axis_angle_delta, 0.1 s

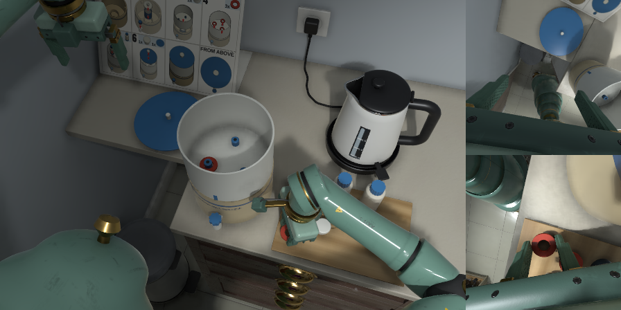R 382 -211 34, -5 13 -99, 93 36 0, 39. L 560 189 353, 0 0 -100, 0 -100 0, 110. Camera 60 -184 919, 49 12 -86, 14 -99 -6

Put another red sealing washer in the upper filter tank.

right position: 0.1 -0.1 4.3; rotation: -0.09 0.91 0.39 0.1; gripper: 3.4
left position: 0.0 0.0 0.0
